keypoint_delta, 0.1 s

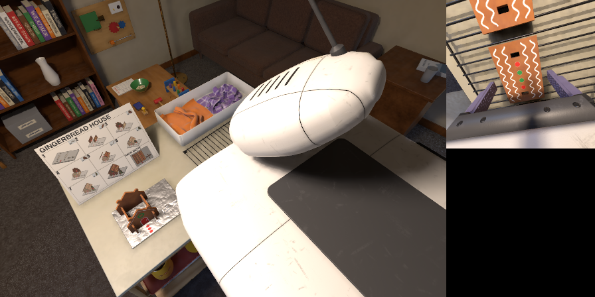R 78 954 820, 0 100 0, -66 0 75, 106. Base. Camera 1816, -3 77 63, 100 4 0

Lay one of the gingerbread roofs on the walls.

R501520501501500499501500499 B500500500
